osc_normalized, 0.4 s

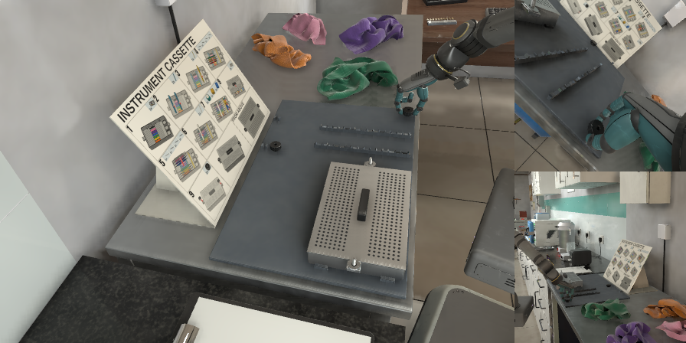R 413 -114 28, 0 0 -100, 96 29 0, 12, tips 13 21 104, 13 55 105, 5 37 56. Base. Camera 189 779 642, 48 -57 -67, -82 -56 -11

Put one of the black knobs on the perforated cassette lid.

[-0.001, 0.024, 0.202, 0.013, -0.003, 0.001, 1.00, 0.000, 0.000, 0.000, 0.000, 0.000, 0.000, 0.001, 0.007, -0.018, 0.000, 0.000, 0.000]
